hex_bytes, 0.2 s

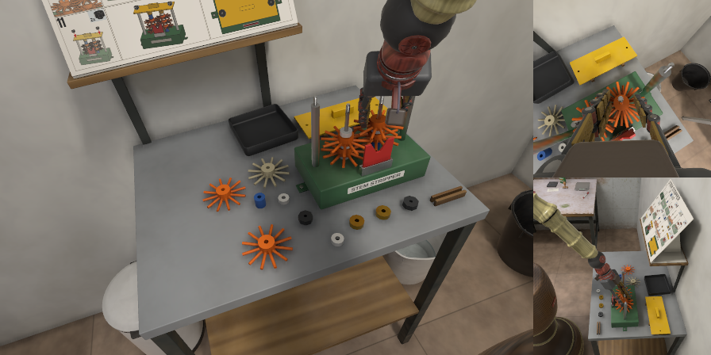R 185 397 552, 8 86 51, 99 0 -16, 47. Base. Camera 545, -8 71 70, 99 11 0

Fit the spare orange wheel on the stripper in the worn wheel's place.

82B7FE7BA800800800A46800800800
